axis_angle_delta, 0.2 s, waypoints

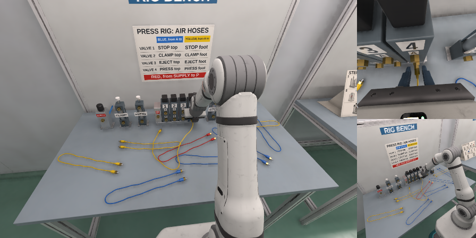R 679 -10 857, 51 1 -86, 0 -100 0, 29. Base. Head -6 40. Camera 8 141 1431, 76 -8 -64, -10 -99 0

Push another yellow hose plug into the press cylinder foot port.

position: -0.5 0.0 1.0; rotation: -0.07 -0.76 0.64 0.1
base: 0.0 0.0 0.0
head: 0.1 0.0
